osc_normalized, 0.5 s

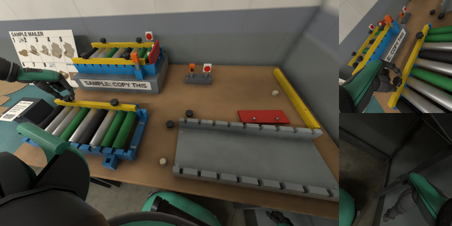R 224 -289 603, 0 0 -100, 100 0 0, 96, tips 15 -12 123, 21 106 124, 4 106 125, -13 107 122, -28 104 102. L 296 563 947, 0 0 -100, -93 36 0, 6, tips -3 -32 125, 32 -61 125, 6 -45 69, -10 -41 62, -22 -41 55. Base. Head 24 42. Camera 148 34 1249, 56 30 -77, 40 -91 -7

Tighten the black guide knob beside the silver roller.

[0.000, 0.000, 0.000, 0.000, 0.000, 0.000, -1.00, 0.000, 0.000, 0.000, 0.000, 0.000, 0.000, 0.000, 0.000, 0.000, 0.000, 0.000, 0.000, 0.000, 0.000, 0.000, 0.000, 0.000, 0.000, 0.000, 0.000, 0.000, 0.65, 0.127, 0.033, -0.002, -0.111, -0.033, -0.002, 0.000, 0.000, 0.000, 0.000, 0.000, 0.000, 0.000, 0.000, 0.000, 0.000, 0.000, 0.000, 0.000, 0.000]
